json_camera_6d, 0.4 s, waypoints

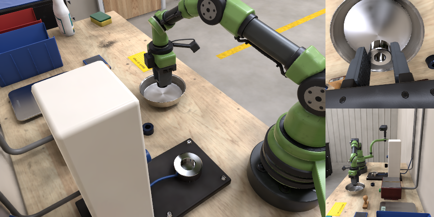R -1 -94 830, 4 73 69, 40 62 -68, 33. Camera 580, -4 -73 -69
{"arm": {"position": [-0.001, -0.094, 0.830], "rotation": [0.915, -0.300, 0.269, 0.401, 0.618, -0.676], "gripper": 0.033}}

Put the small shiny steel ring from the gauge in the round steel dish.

{"arm": {"position": [0.000, -0.089, 0.837], "rotation": [0.917, -0.300, 0.264, 0.398, 0.617, -0.679], "gripper": 0.000}}
